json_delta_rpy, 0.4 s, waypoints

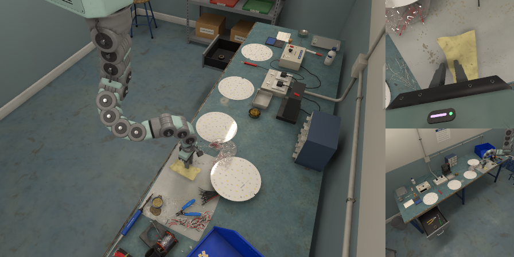R 389 62 776, 0 0 -100, 8 -100 0, 24. Base. Camera 847 -532 1939, -38 53 -76, 81 58 0

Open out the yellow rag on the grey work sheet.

{"arm": {"position": {"x": -0.6, "y": -7.0, "z": -2.0}, "grip": 0.07}, "base": {"forward": 0.0, "left": 0.1, "turn_left": 0.0}}
